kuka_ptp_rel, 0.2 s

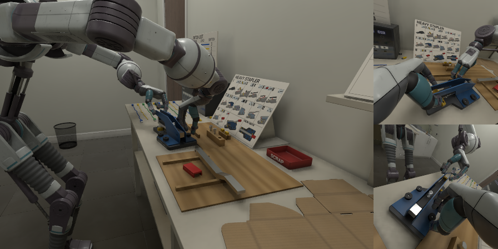R joints 114 41 -114 84 134 -67 -97, 682 -168 58, -3 -1 -100, -55 84 1, 35, tips 21 30 153, 34 86 155, 9 86 154. L joints 84 54 -92 135 8 -54 128, 560 -3 103, 11 -69 -71, -99 -16 0, 17, tips 21 -32 153, 23 -84 155, 9 -55 93. Torso joints 466. Camera 534 -1143 385, 14 95 -30, 99 -14 0

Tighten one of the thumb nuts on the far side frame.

R: PTP_REL {A1 -0.40, A2 -0.21, A3 0.11, A4 -0.25, A5 -0.15, A6 0.17, A7 -0.07}
R: GRIP(34.8)
L: GRIP(16.6)
